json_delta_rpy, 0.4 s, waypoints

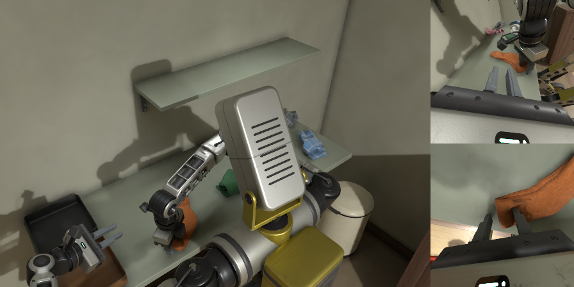R 298 128 19, 7 -12 -99, 50 -86 14, 46. L 353 275 141, 20 -94 -28, -91 -8 -40, 17. Base. Camera -303 468 917, 61 -52 -60, -65 -76 0

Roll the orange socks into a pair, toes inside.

{"right": {"position": {"x": 0.2, "y": -1.6, "z": -0.9}, "rotation": {"roll": -0.1, "pitch": 0.0, "yaw": 0.0}, "grip": 0.33}, "left": {"position": {"x": 0.2, "y": 0.0, "z": 0.1}}}
